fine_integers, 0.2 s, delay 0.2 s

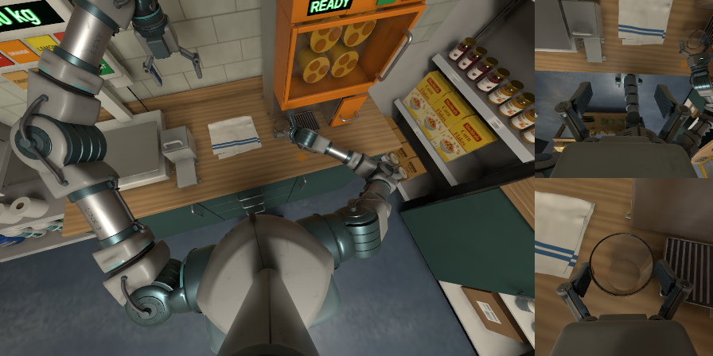R 563 -237 61, 76 20 -62, 26 -97 0, 96. L 529 97 447, 0 0 -100, 0 -100 0, 96. Base. Head -16 69. Camera 51 -18 808, 35 -10 -93, -27 -96 0
56260,-23663,6121,-27079,-3545,-13054,9600,52855,9723,44737,-31388,7,-76,9600,0,0,0,-2733,12000

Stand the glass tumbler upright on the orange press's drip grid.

56649,-23564,5578,-27050,-3564,-13180,9600,52848,9718,44740,-31389,7,-71,9600,5,4,0,-2733,12000
